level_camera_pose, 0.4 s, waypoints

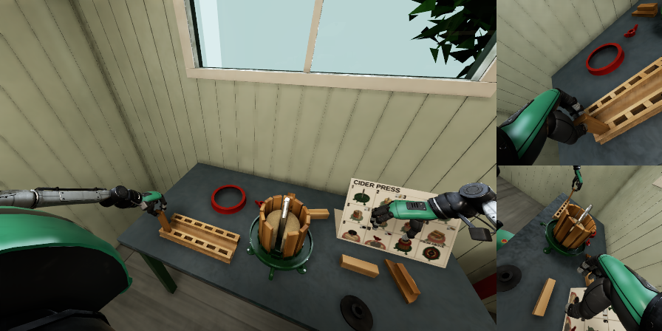R 466 499 324, 0 100 0, -86 0 51, 65, tips 15 6 124, 21 87 126, 4 87 126, -13 87 122, -27 89 109. L -390 600 482, 0 100 0, -35 0 -94, 9, tips 15 -34 124, 23 -58 125, 5 -57 125, -10 -40 62, -21 -39 56. Base. Camera 770, 0 58 81, 100 0 0
R616625331500600500414500551065t500500500i500500500m500500500r500500500l500500500 L402650371500600500465500406009t500500500i500500500m500500500r500500500l500500500 B500500500

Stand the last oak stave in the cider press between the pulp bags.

Rr500501500 L402649371500600500465500406000t502480492i498511496m500510496r500499497l500500498
